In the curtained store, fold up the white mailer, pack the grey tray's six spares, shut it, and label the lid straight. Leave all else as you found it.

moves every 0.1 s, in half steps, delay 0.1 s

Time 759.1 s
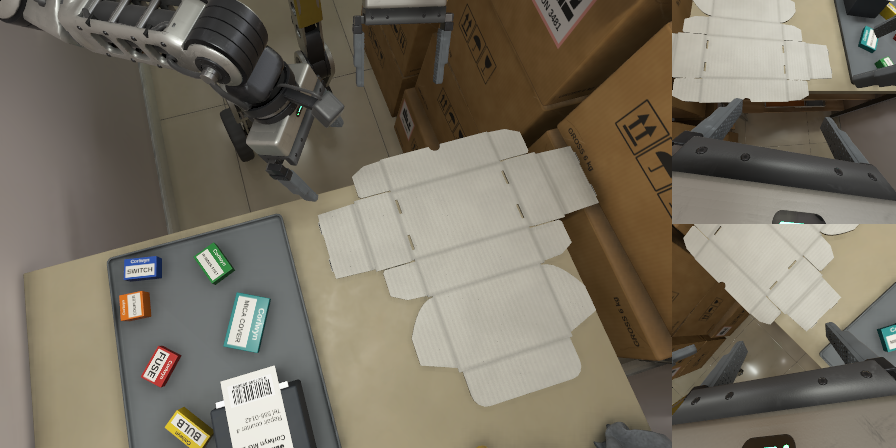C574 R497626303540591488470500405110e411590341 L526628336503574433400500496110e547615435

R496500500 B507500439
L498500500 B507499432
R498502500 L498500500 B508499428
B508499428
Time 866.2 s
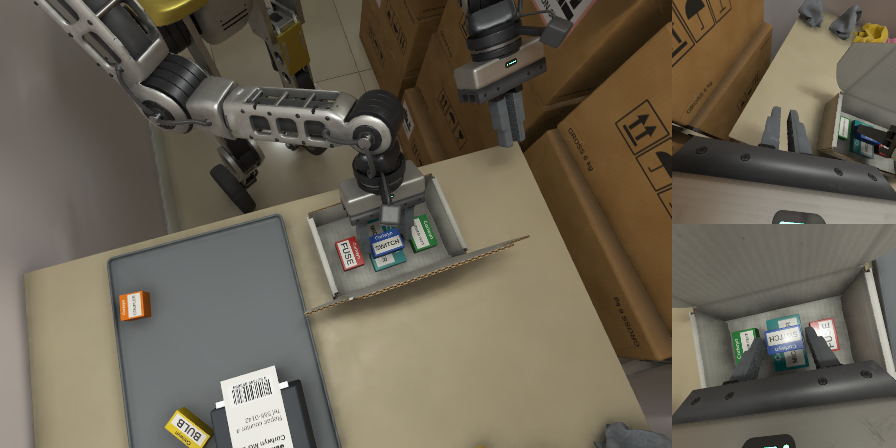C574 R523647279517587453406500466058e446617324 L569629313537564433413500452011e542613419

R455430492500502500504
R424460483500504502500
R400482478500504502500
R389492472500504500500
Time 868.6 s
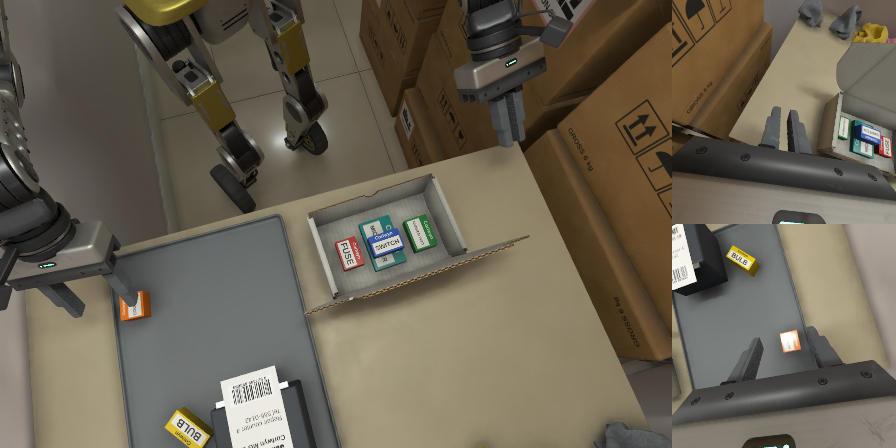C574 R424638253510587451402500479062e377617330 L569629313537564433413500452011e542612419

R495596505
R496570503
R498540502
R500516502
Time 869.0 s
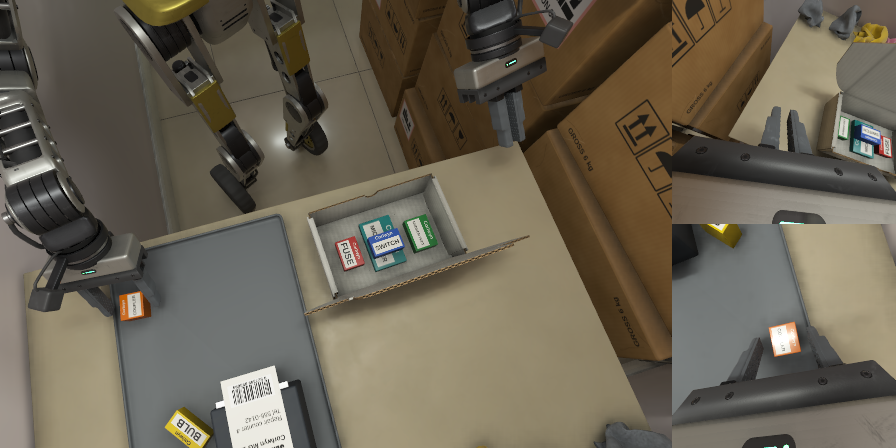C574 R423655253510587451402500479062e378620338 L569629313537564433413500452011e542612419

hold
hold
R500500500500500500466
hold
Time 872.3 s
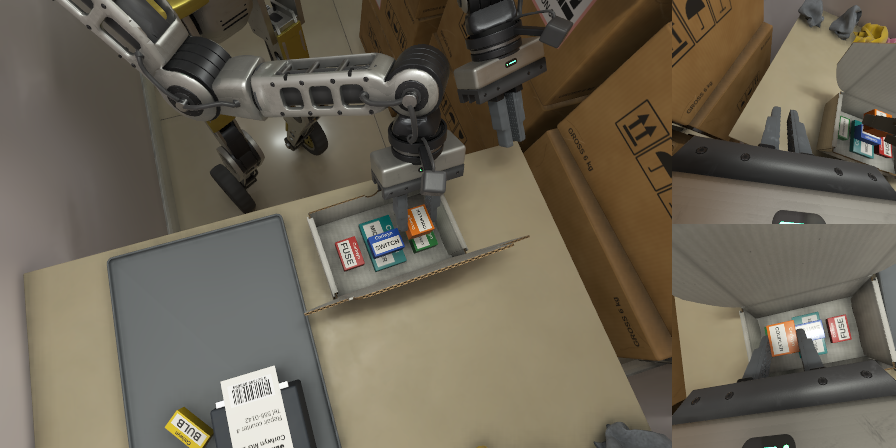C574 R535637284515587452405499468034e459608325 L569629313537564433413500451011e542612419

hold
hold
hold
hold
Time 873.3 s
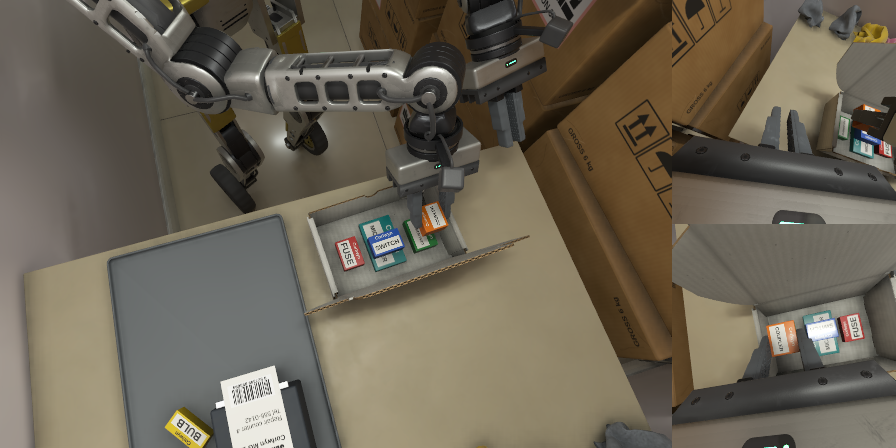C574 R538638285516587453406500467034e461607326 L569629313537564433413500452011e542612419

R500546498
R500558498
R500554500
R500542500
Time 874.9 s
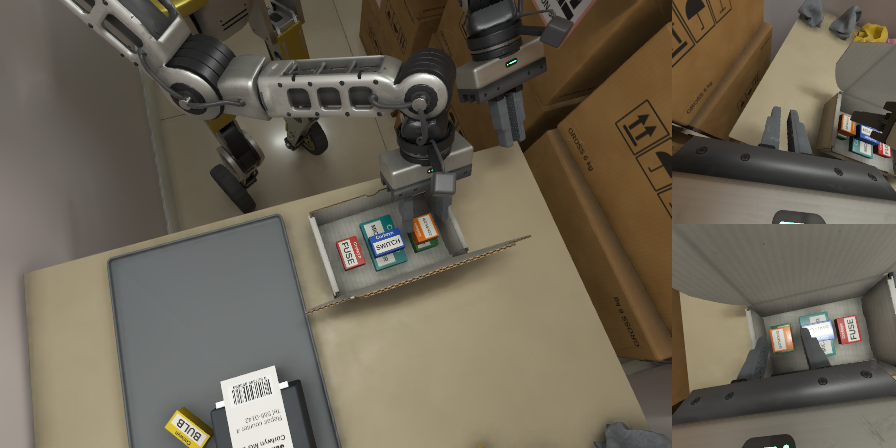C574 R535637284518587454406500465044e458608324 L569629313537564433413500452011e542612419

R407490472503486504500
R397498469503484504500
R397498471504486502504
R399496470504486502500
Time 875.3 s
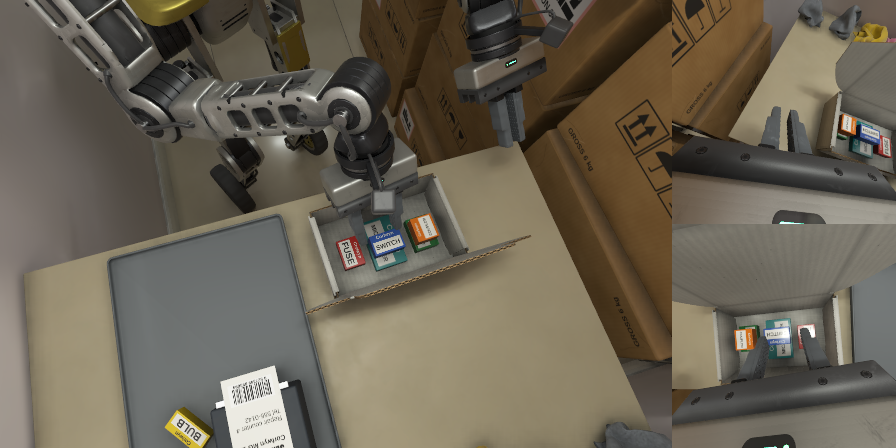C574 R516634278521588458410500456049e444616319 L569629313537564433413500452011e542612419

R401496468503484504500
R401498466503484504500
R399500468504486502504
R401498470502486502500
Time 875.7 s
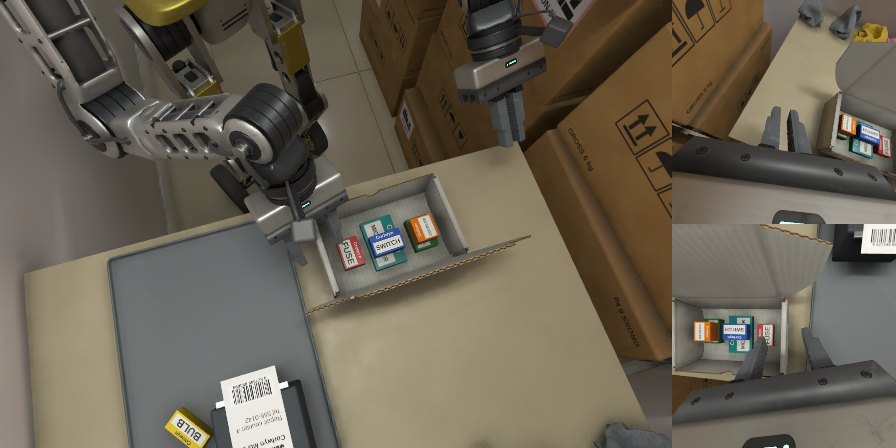C574 R494633271524590462416499446053e425620315 L569629313537564433413500452011e542612419

R405496468501484504500
R417496458503484504500
R426496445504486502500
R438498430504486502500
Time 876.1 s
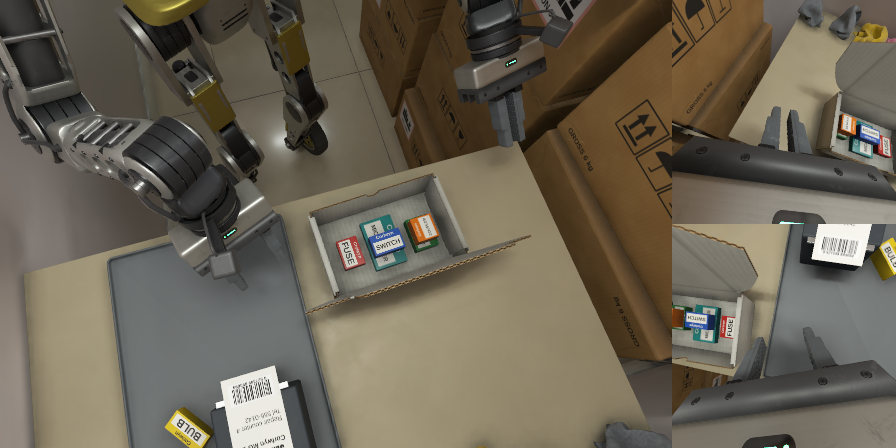C574 R475633263526591467423499436052e408619312 L569629313537564433413500452011e542612419

R450500417503486504504
R459500408503486504500
R461500405504486502497
R461500405504484502500
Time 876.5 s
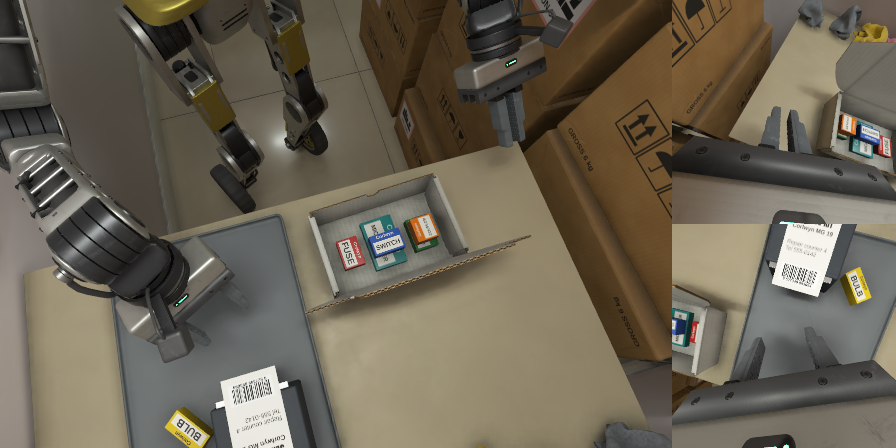C574 R465632245527592472430499428055e401613305 L569629313537564433413500452011e542612419

R461502405502484502500
R462502403502486502500
R462502403502486502500
R463502405502486502500
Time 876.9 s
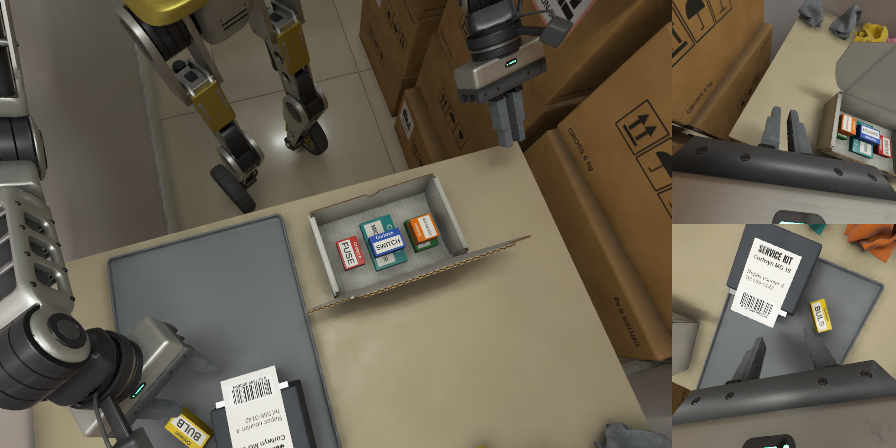C574 R456633224528593478439500421054e402604295 L569629313537564433413500451011e542612419

R465502411502488502500
R475500439500492502500
R489500474500496502500
hold
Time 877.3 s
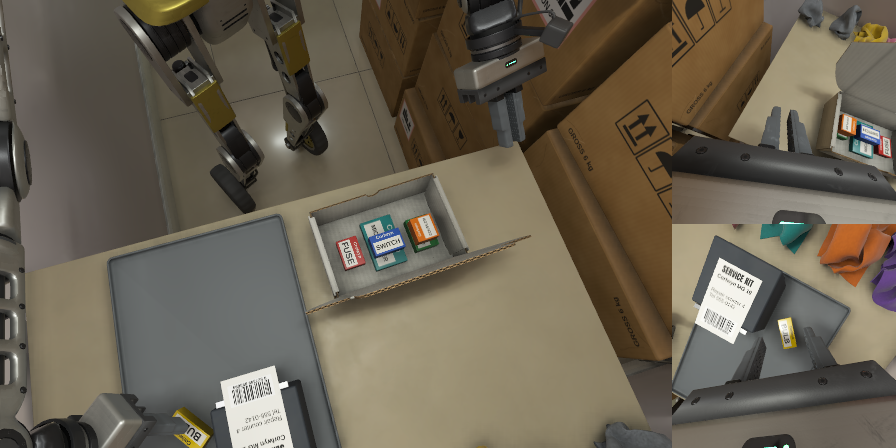C574 R450633208530594482446501416054e409591286 L569629313537564433413500451011e542612419

hold
hold
hold
R502500500
hold
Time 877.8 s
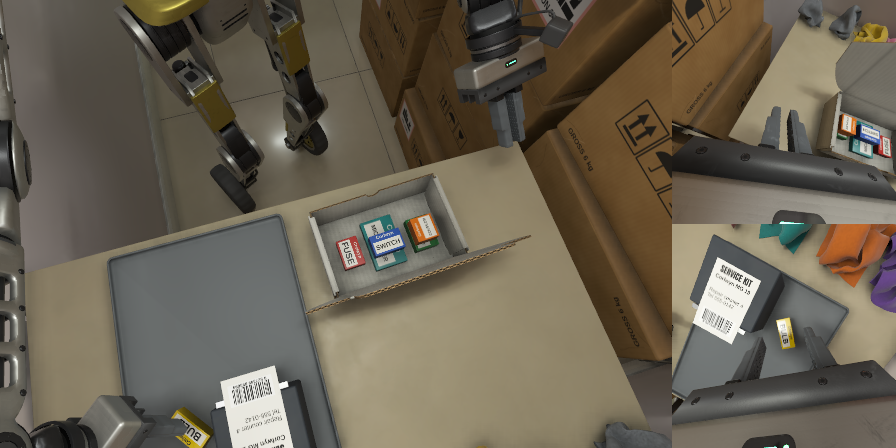C574 R450633208529594482446501416054e410591285 L569629313537564433413500452011e542612419

hold
R501536504
R501574504
R500596504
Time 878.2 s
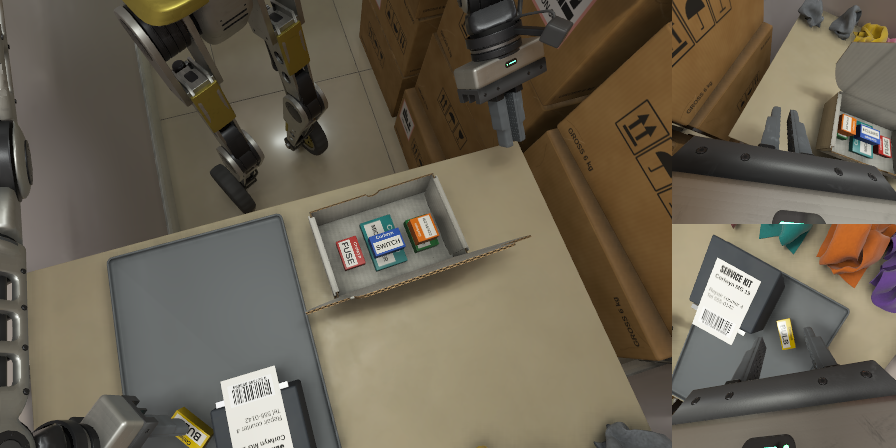C574 R450636209529594482446500416054e410592286 L569629313537564433413500452011e542612419

R500590502498500500500
R500566504
R498536502
R500514500
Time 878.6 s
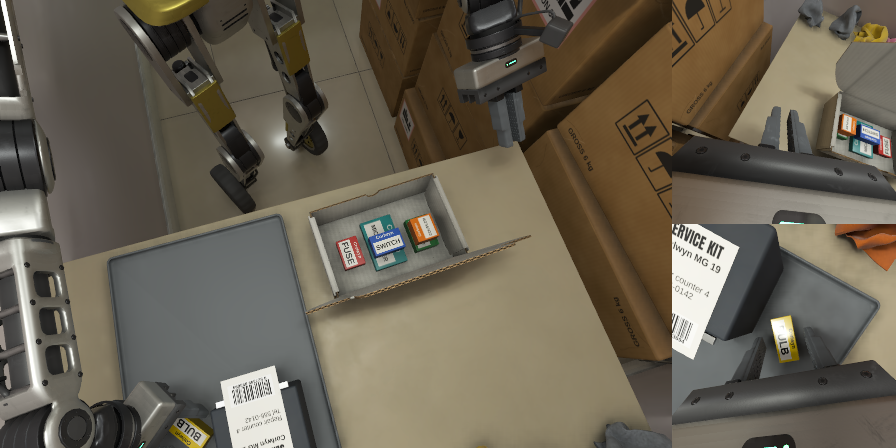C574 R450654209529594482446500416054e413595288 L569629313537564433413500452011e542612419

hold
hold
R498498500500500502466
hold
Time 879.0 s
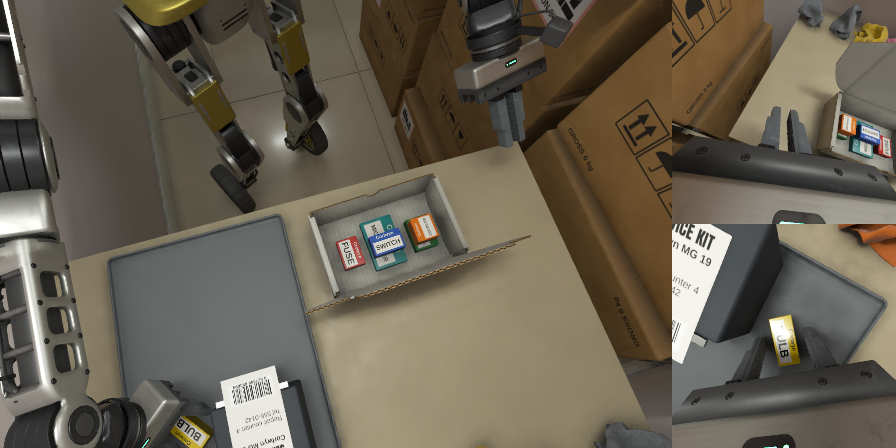C574 R451656209529594481446500416054e413595288 L569629313537564433413500452011e542612419

R500500500500500500500
hold
R500492500
R500456498
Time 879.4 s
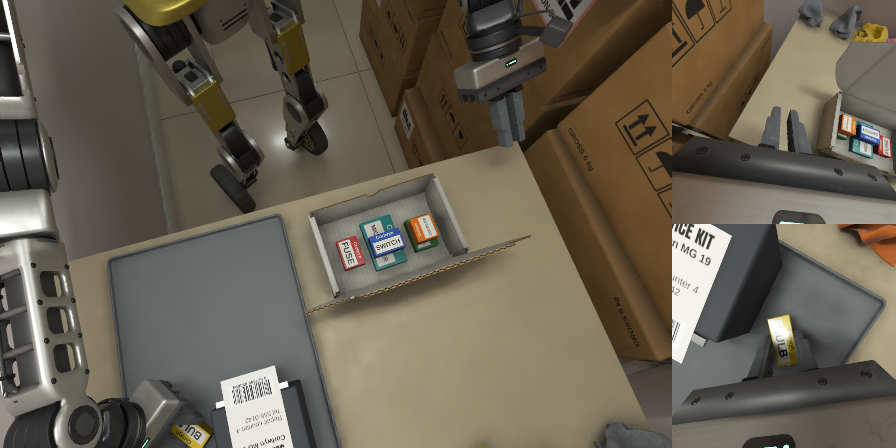C574 R450656210528594481446500416026e413595288 L569629313537564433413500452011e542612419

R500416498
R502396500
R505402507
R514430532500506500500
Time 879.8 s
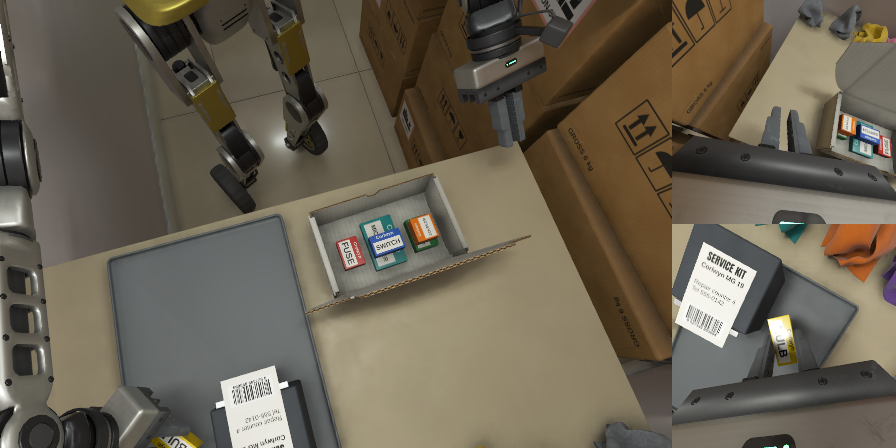C574 R451638209528594481446499416026e410594287 L569629313537564433413500452011e542612419

R523460559500512500500
R532486585502516500500
R539500595502520498500
R542508600502520498500
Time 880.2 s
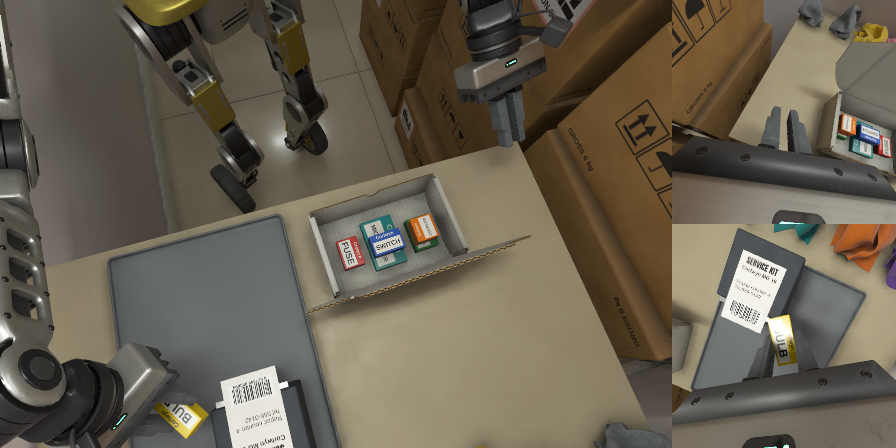C574 R456630223526594478438499422026e404599291 L569629313537564433413500452011e542612419

R540506598502520500500
R538504599502520500500
R538502599500520500500
R540506598500520500500
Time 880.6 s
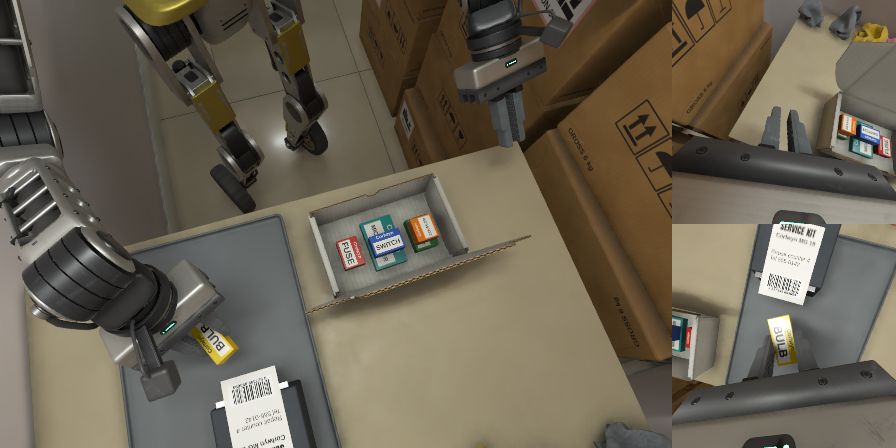C574 R464631244523594474427499432026e402609300 L569629313537564433413500452011e542612419

R545510594502520500500
R552512583502520498500
R562512568500520498500
R576510552500520500500
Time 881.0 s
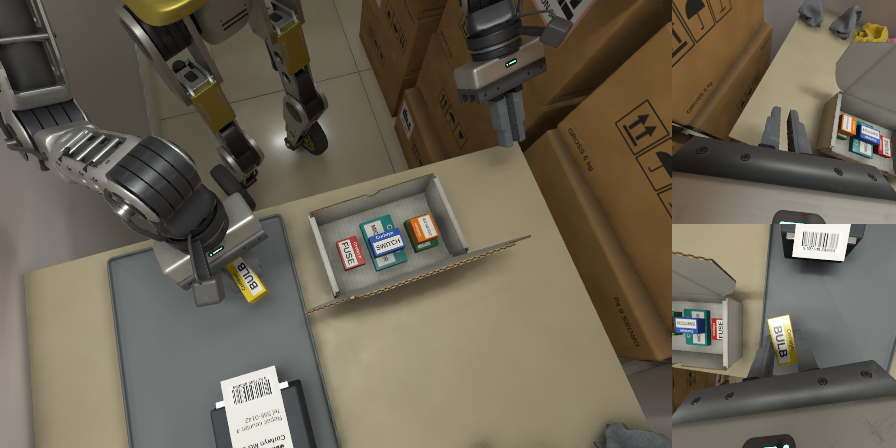C574 R474632263519594471417500444026e407616308 L569629313537564433413500451011e542612419

R588508539500520500500
R597510530502520500500
R599512528500520500500
R600512526500520500500
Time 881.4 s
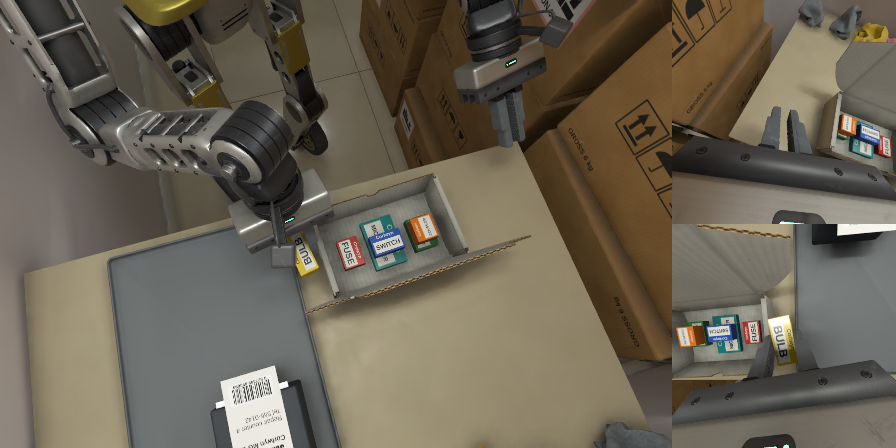C574 R493635271514594469410500457026e424618311 L569629313537564433413500451011e542612419

R592510525500518498500
R559506515500510498500
R521502507
hold
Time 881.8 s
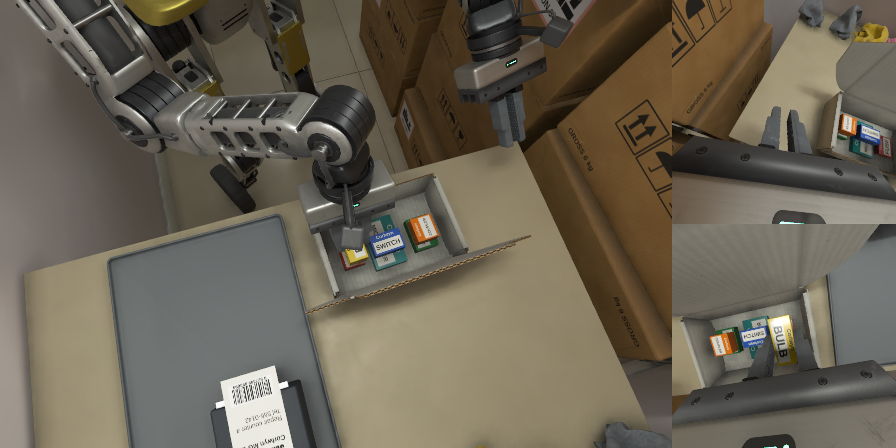C574 R509636276511594468406500467026e441614315 L569629313537564433413500451011e542612419

hold
hold
hold
R498500498
hold
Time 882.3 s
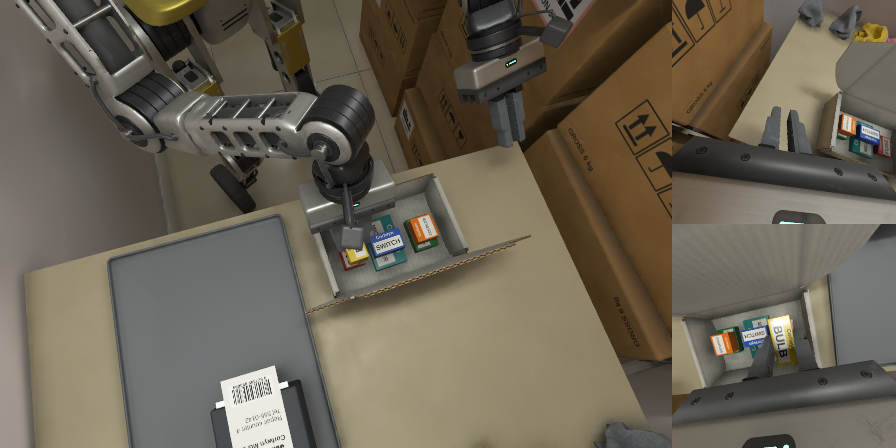C574 R509636276511594468406500467026e441615315 L569629313537564433413500452011e542612419

hold
hold
R500526498
R502550498498502500500
R502562498
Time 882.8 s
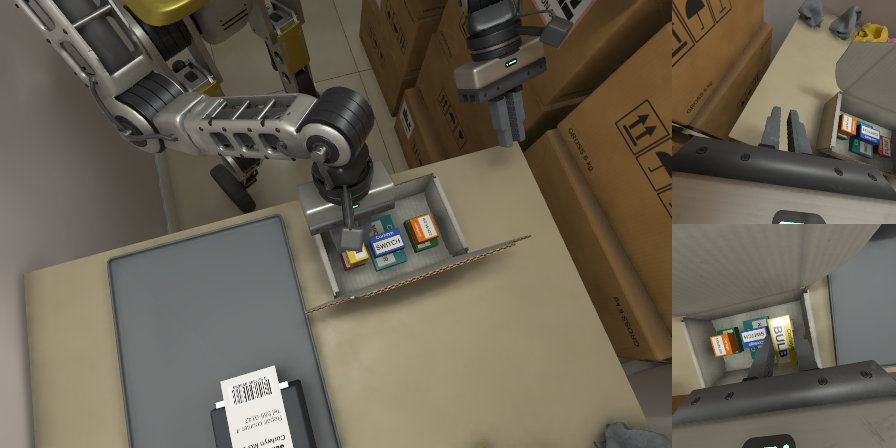C574 R509638275511594468406500467026e440615315 L569629313537564433413500452011e542612419

R504558500500500500500
R502544500
R502528500
hold
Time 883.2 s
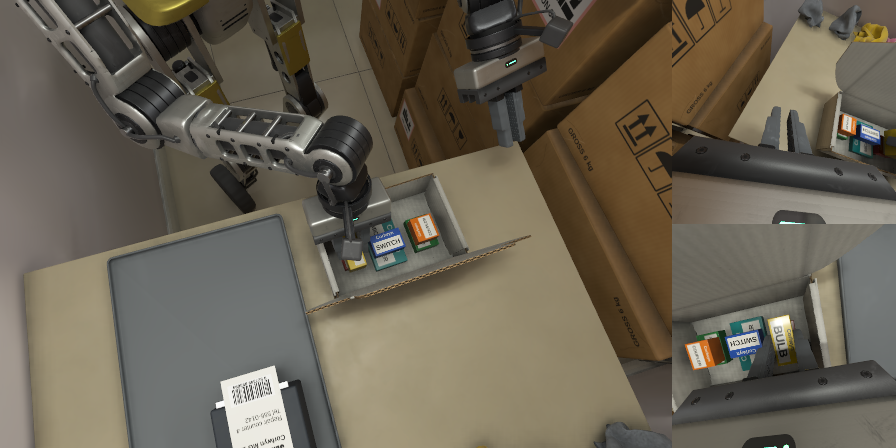C574 R509650275511594468405500467026e438617318 L569629313537564433413500451011e542612419

R502504500500500500514
R500500500500500500506
hold
hold
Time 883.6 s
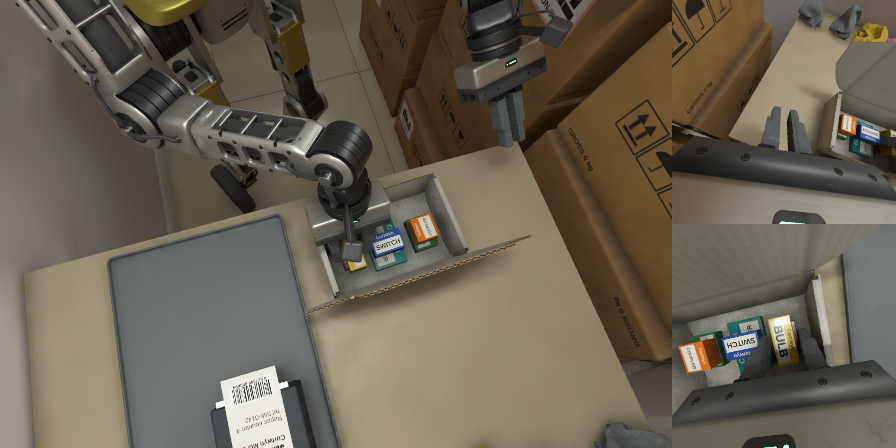C574 R510652275511594468405500467033e438617318 L569629313537564433413500452011e542612419

R500494500
R500462500
R498430502498500500500
R489436509488500497500
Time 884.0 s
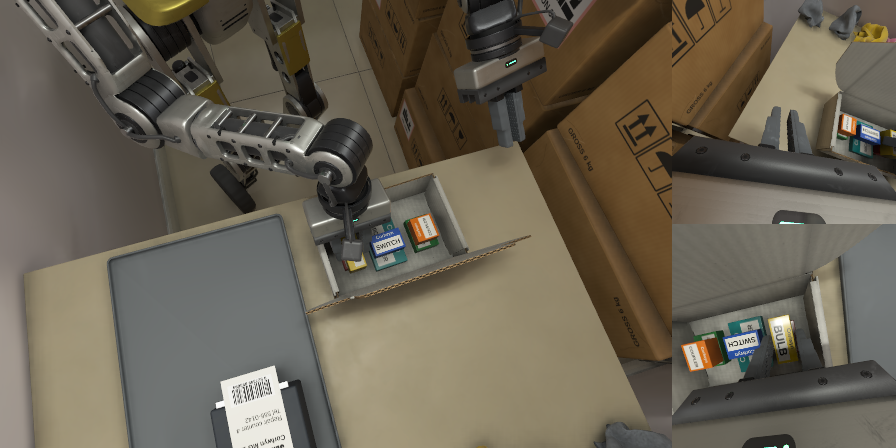C574 R509649275511594468405500467032e439617318 L569629313537564433413500452011e542612419

R476464513477500493500
R467486520469500490500
R465494526467500488500 L500500496500502500503
R464496528467500488500e431526520 L502504484498514500500
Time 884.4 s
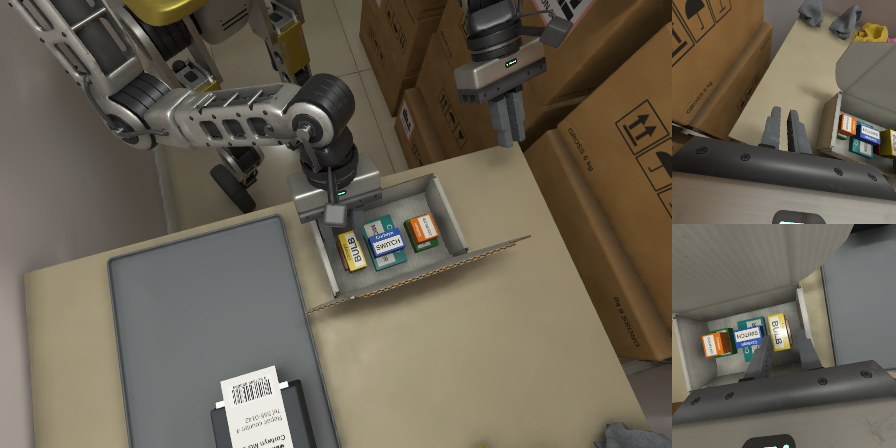C574 R505639278515587454405499467032e432620319 L569629313537564433413500452011e542612419

R465496526465500490500e432518516 L502506470496528500494
R467498522465500490500 L505504462496534500500
R472502519469500490500 L503502460496536500500
R484518500481500494500 L503502462496536500500
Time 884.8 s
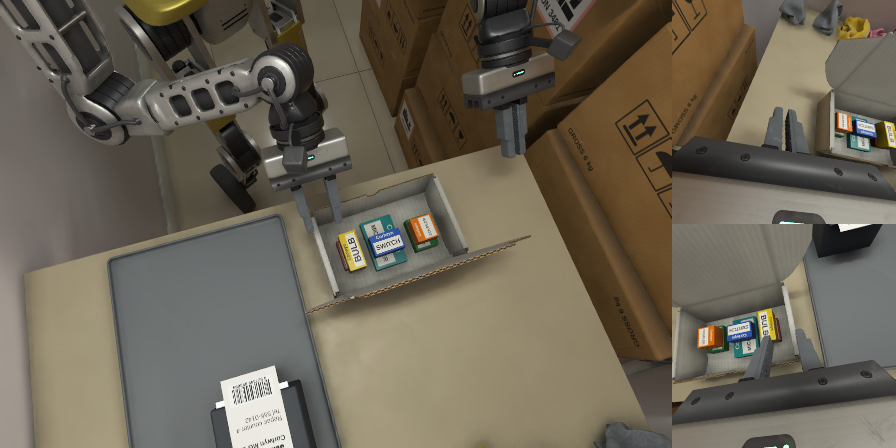C574 R497638283523571434405499467032e418624323 L569630307525563426406499467006e546609418

R496534481492500497500 L503504462494536499500
R506546466 L505504462494536499500
R511548461500500500476 L504504464496536500494
R507530475 L504502464496534500500
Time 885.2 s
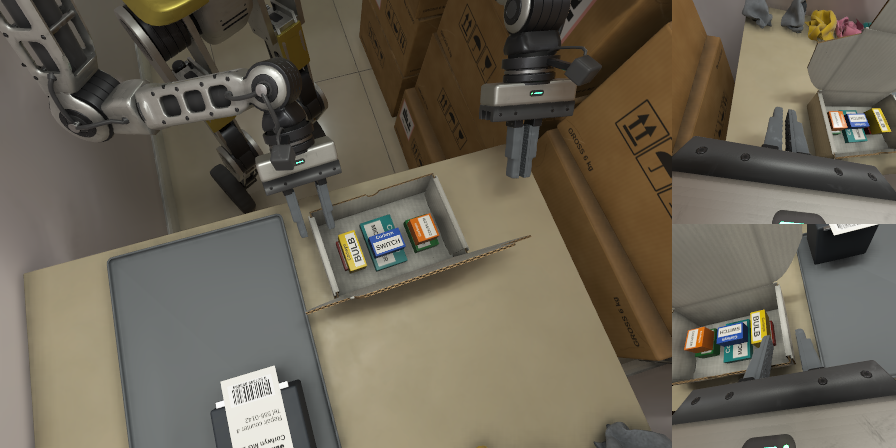C574 R496644281525564428405500467032e412625324 L570631299505560420400499493006e550603413

R503512492 L504502466494532499500
R500504500 L500502480496522500500
hold
hold
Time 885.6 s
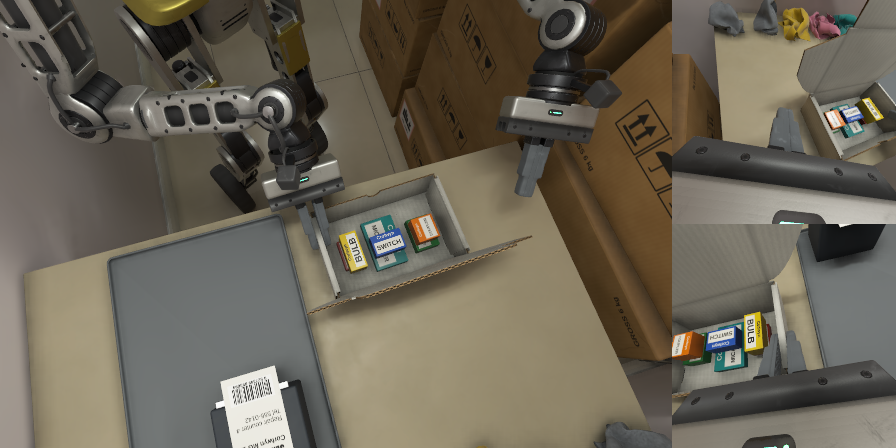C574 R497648277525564427405500467009e412625324 L571631293488557419401500515000e551599404

hold
hold
hold
L504498452
L507496408
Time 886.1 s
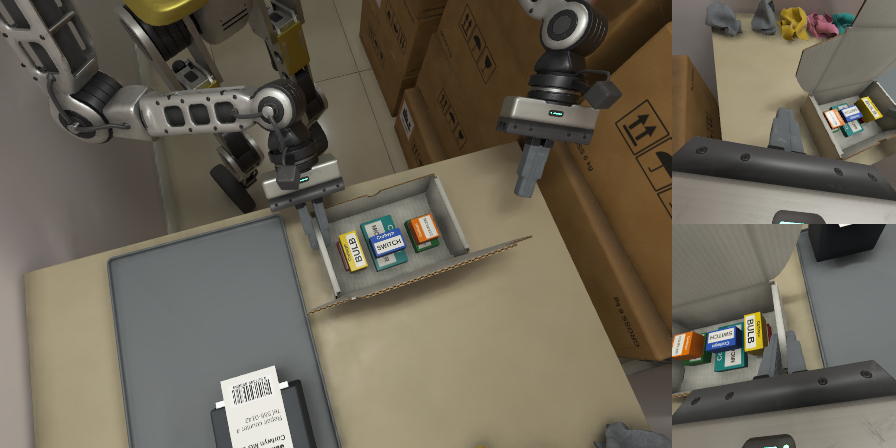C574 R497648277525564427405500467009e412625324 L571631292487557419401500515000e551599404

L496492399
L489494422
L479494471
L470494516
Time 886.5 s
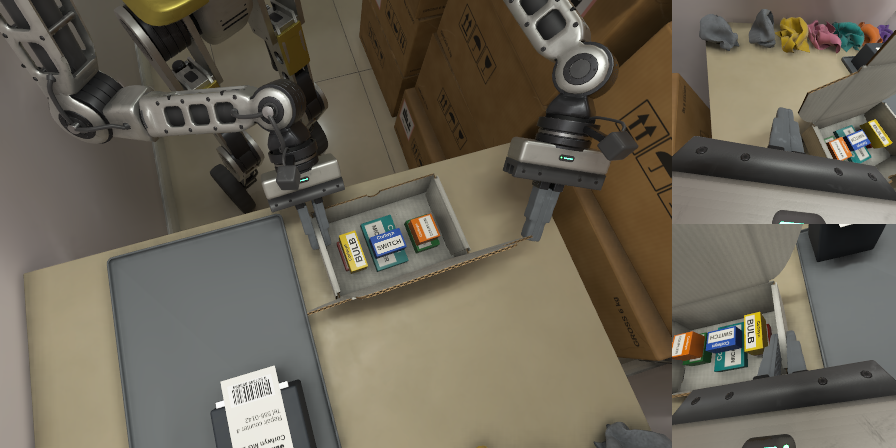C574 R497648277525564427405500467009e412625324 L571630274487557419401499516000e544590382

L462500544
L444500546
L429500538e515532562
L424496511e504518531
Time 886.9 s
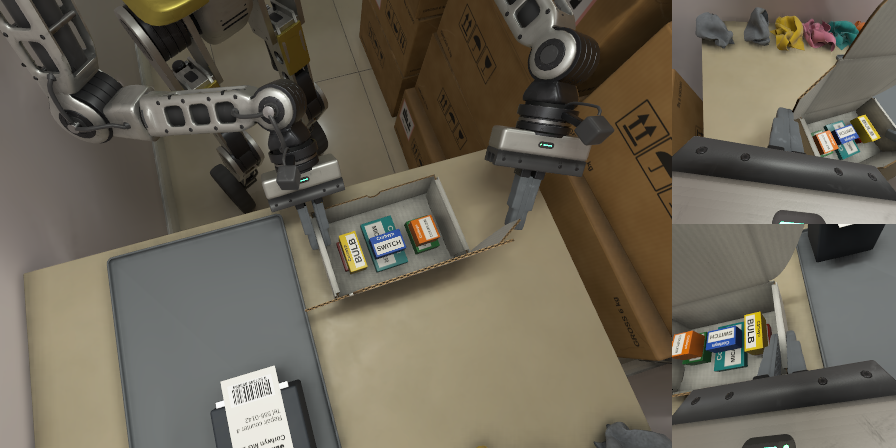C574 R497648277524564427405500468009e412625324 L563629281488557419401500514000e547598394

L430494479
L440494448
L448500433
L452506432
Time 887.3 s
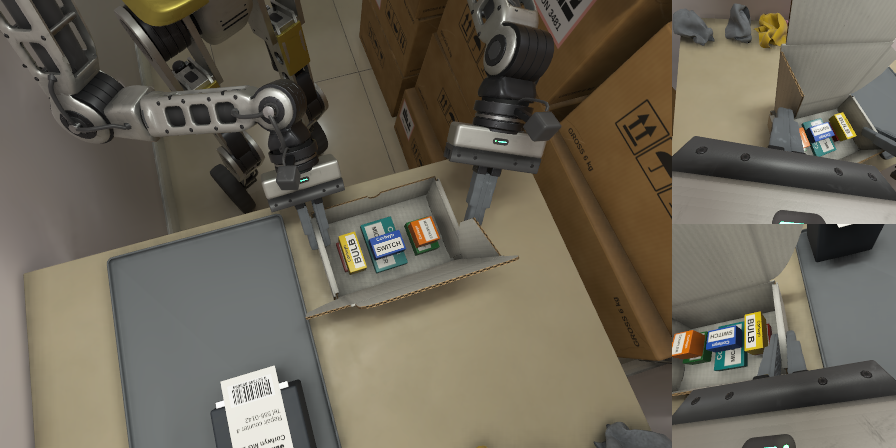C574 R497648277524564427405500468009e413625324 L549628279488557419401500515000e546600394

L449506453
L440490499500498500500
L442482545500494500500
L464484578502484498500
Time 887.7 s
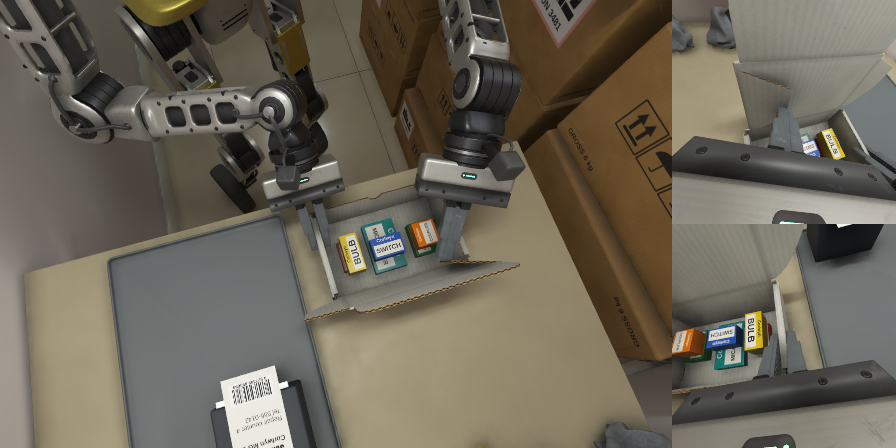C574 R497648277524564427405500468010e413625324 L537628270488558419401500515000e540600387

L487496591504478499514
L503504591506474501507
L516516581506470501518
L532532564506468501500
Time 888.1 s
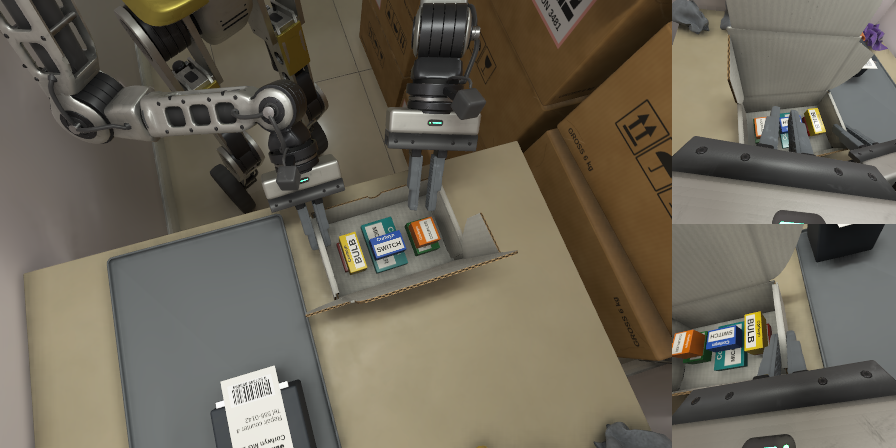C574 R497648277524564427405500468009e413625324 L532626288500560420400500500006e542608402

L544542552506466501523
L549548542506464501500
R500502502500498500524 L541550529506468501500
L532552504504480500500
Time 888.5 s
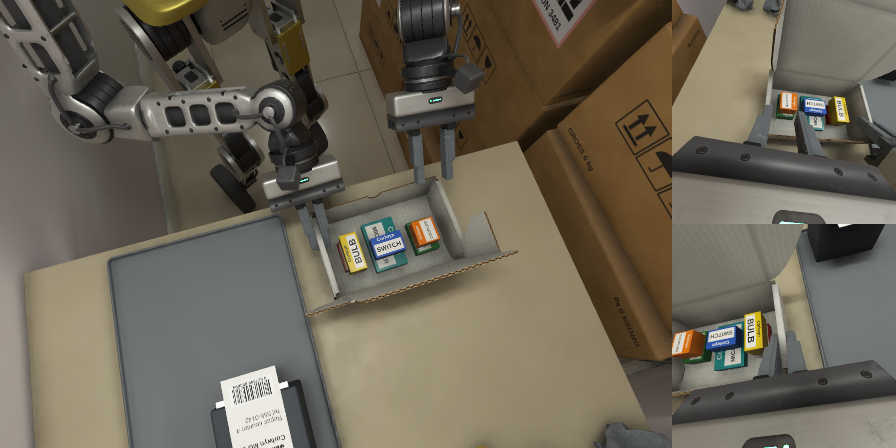C574 R497648277524564427405500468009e413625324 L540634300519563425403500476032e538614411

R499488510 L523552481
R492448529e502498498 L520552468
R489432541e504498500 L514544467500500500504
R491456525 L506524483
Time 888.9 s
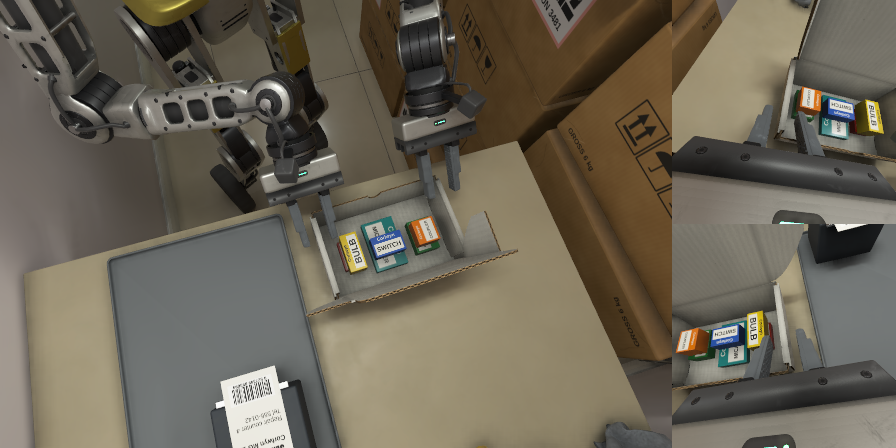C574 R496644280525564427406500467033e412625324 L546645297525564428406500467032e534616409

L500506496500500500497
hold
L500500500500500500473
L500500500
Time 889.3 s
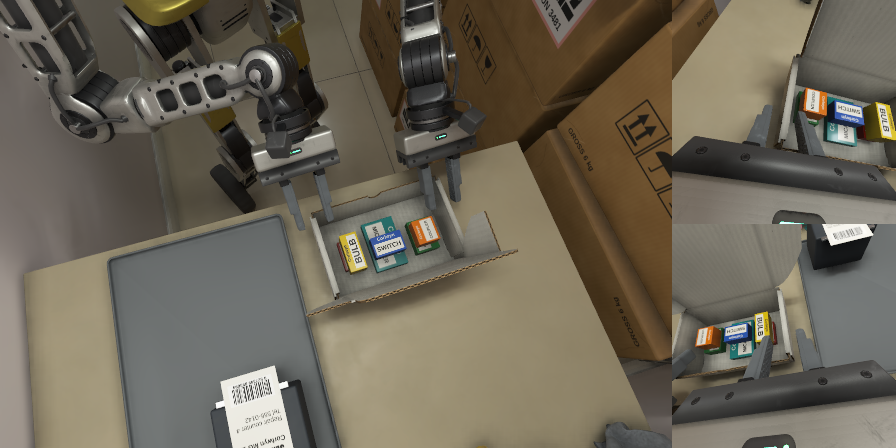C574 R495638283525564427406500467033e413625324 L547648295525564428406500467033e534616407

hold
hold
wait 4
R502498500
hold
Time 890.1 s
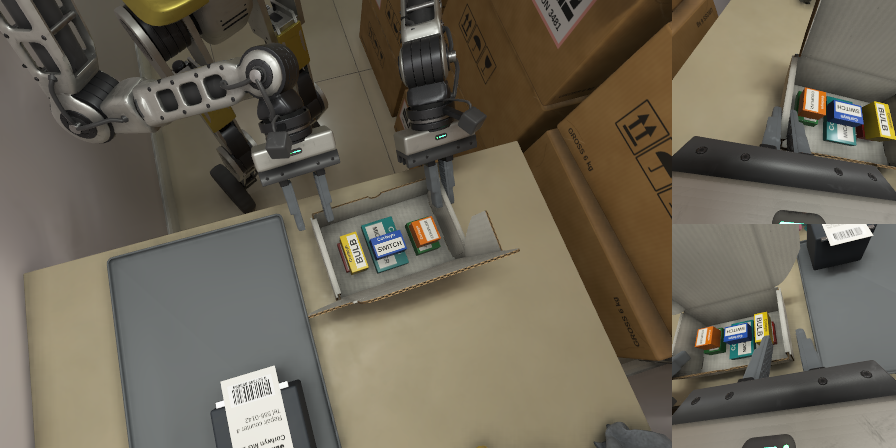C574 R495638283525564427406500467033e413625324 L547648295525564427406500467009e534616407

hold
hold
R471482472498486500485
R447466443494470497476
R443466426493464495500
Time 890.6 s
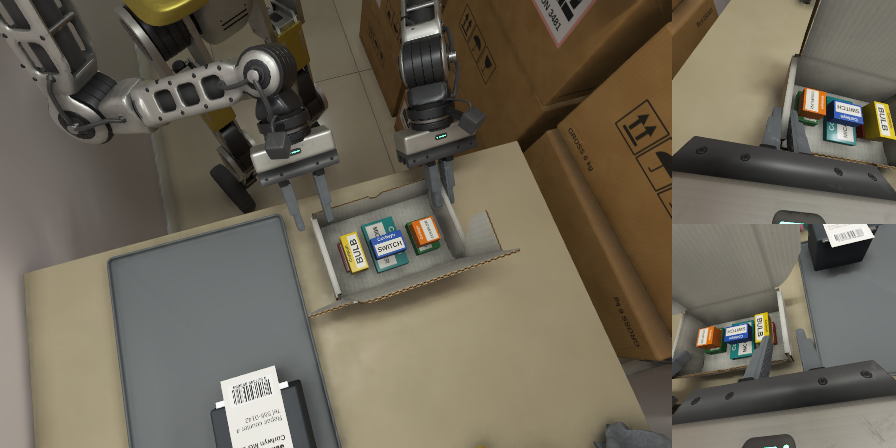C574 R493637281528564428407500464029e409624322 L547648295525564427406500467009e534616407

R457478424493462495497e390436440
R473488424494462497500
R485494424496462498495
R506496418496470498500
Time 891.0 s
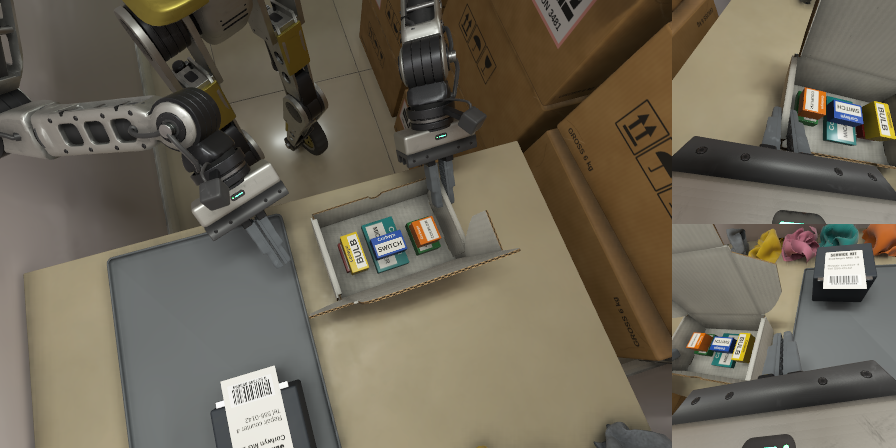C574 R484632265549559436420500439002e387612310 L547648295525564428406500467009e534616407

R525494414498480498500
R543496429
R550496452
R538498505
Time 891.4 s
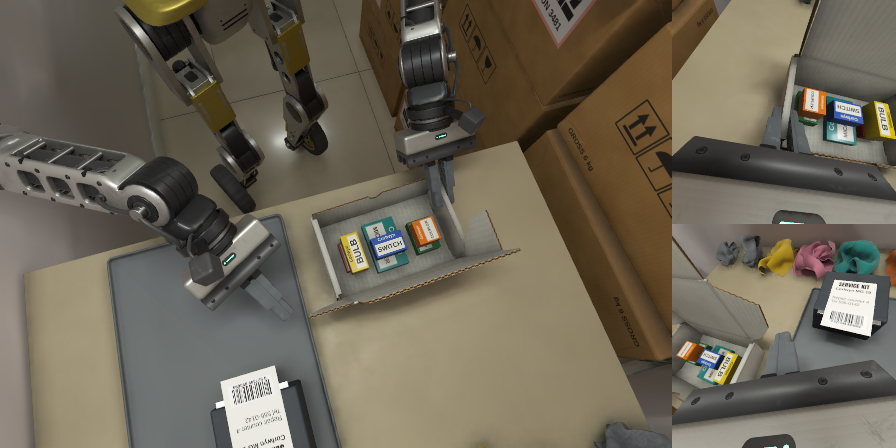C574 R488630248559558443431500428000e387604301 L547648295525564428406500467009e534616407

R518498553
R510498580
R522500581
R547498564
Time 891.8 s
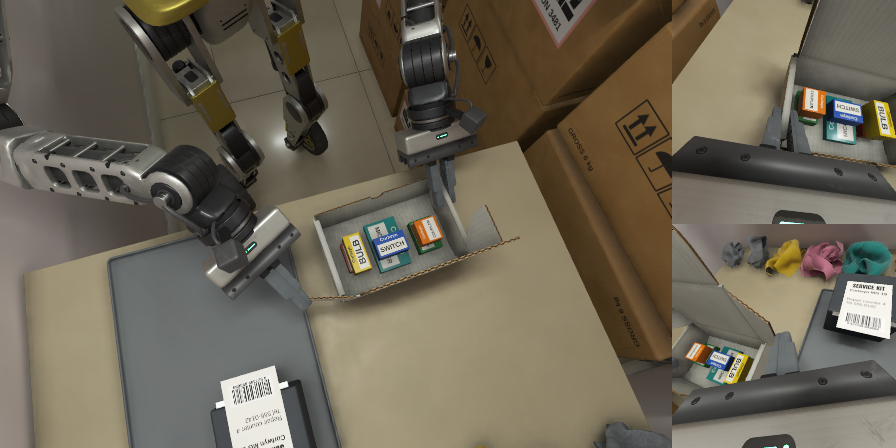C574 R493630255559557443431499428000e391608302 L547648295526564428406500466009e534616407

R566494538
R576494505
R577498483e576502487
R575506477
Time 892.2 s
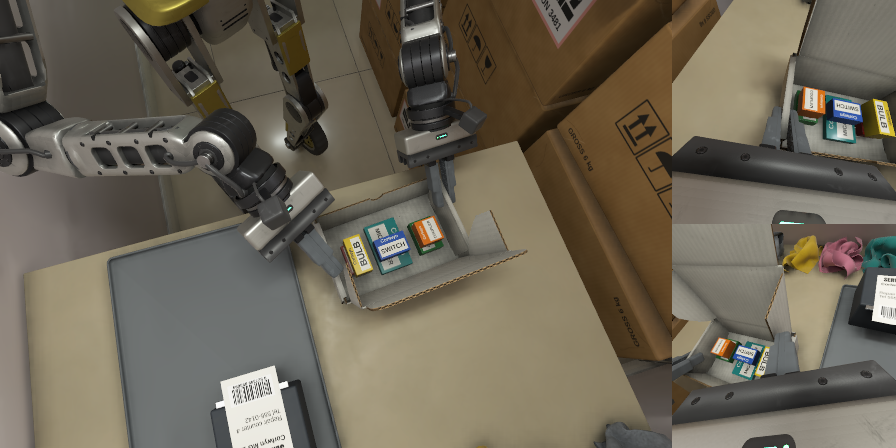C574 R505628263559558443431500428000e403613305 L547648295526564428406500466010e533616407

R570508484500498500514
R556490521498498502506
R537468557497498508500
R515458560496498520512
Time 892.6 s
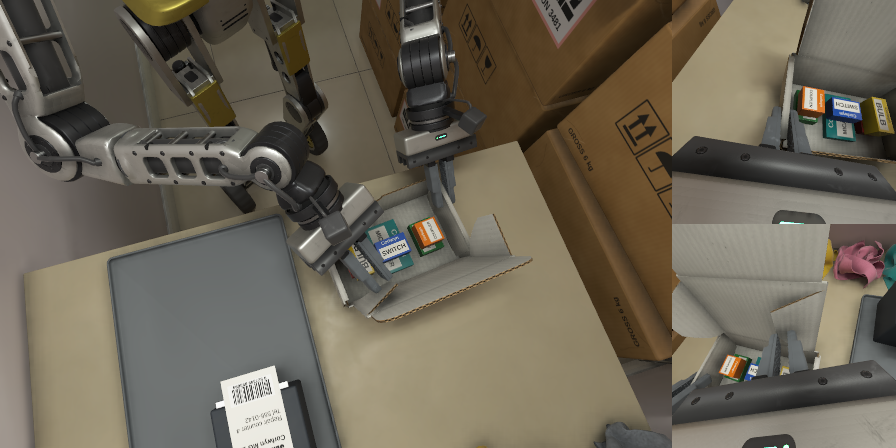C574 R519629262559558443431499427002e418613304 L547648295526564428406500466010e533616407

R494458546492496531522
R484458534489494537500
R482458530489494537511
R485458524491492537500
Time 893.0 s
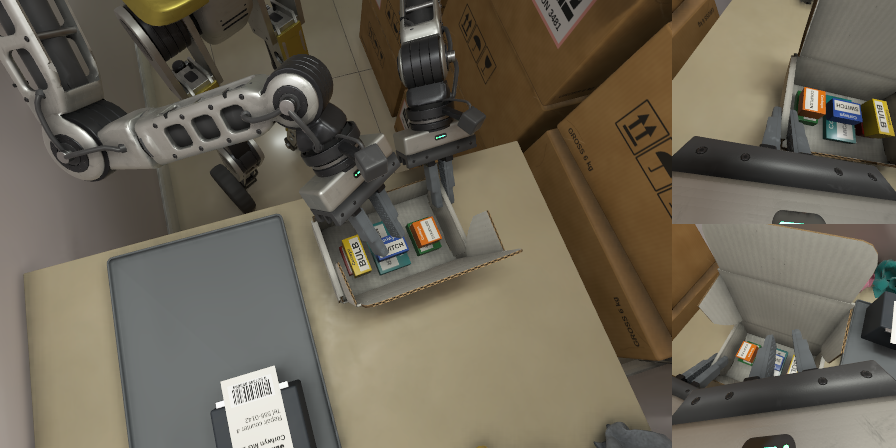C574 R520620272548565442435481426024e426610302 L547648295526564428406500467009e533616407

R488460515491490537510
R493466505494484534500
R497470496496480532509
R499470488498478532500
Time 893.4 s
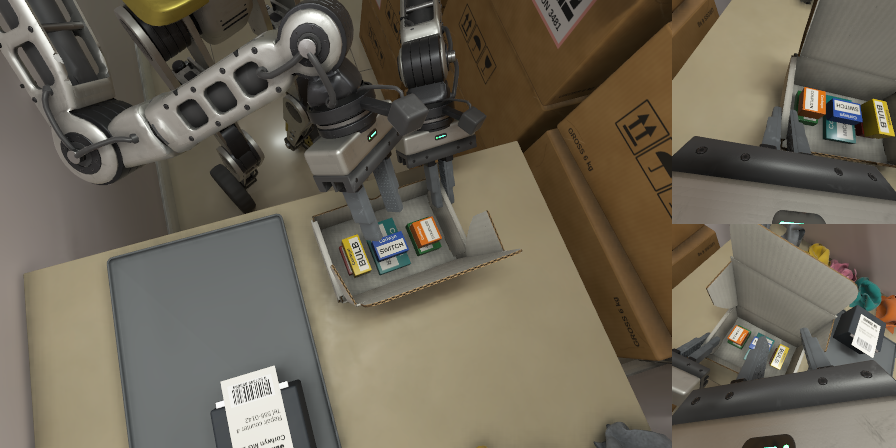C574 R517611276535572440450461423045e434603298 L547648295526564428406500467009e533616407

R502470486498476530509
R502470484498476530500
R500468482498476530510
R502468480498476530500
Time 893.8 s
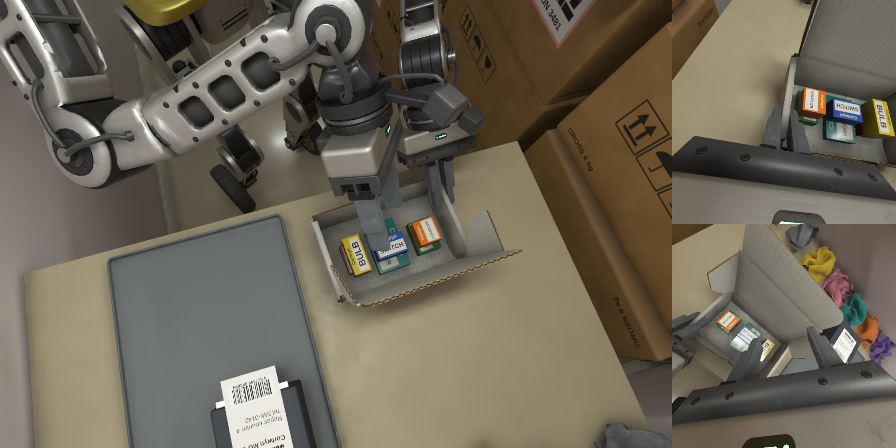C574 R517605273528578444474450417063e439595293 L547648295526564428406500467009e533616407

R505470478498476530506
R505476474498474530500
R508484465499474528500
R515498447497472524500
